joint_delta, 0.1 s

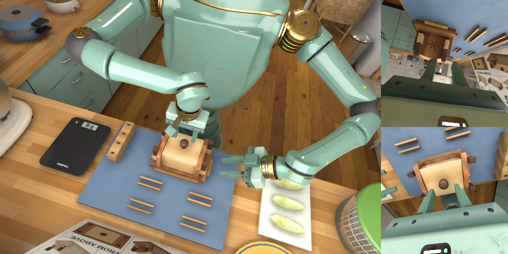R joints 93 14 -92 104 123 -107 124, 380 -2 174, 0 -1 -100, 0 -100 1, 48. L joints 61 59 -74 105 136 -59 128, 424 144 139, 0 -82 -57, 100 0 0, 36. Torso joints 427. Base. Camera 755 74 758, -58 -9 -81, -28 96 9

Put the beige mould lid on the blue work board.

R474495491494462516493500 L500500501500501500499500 B500500500
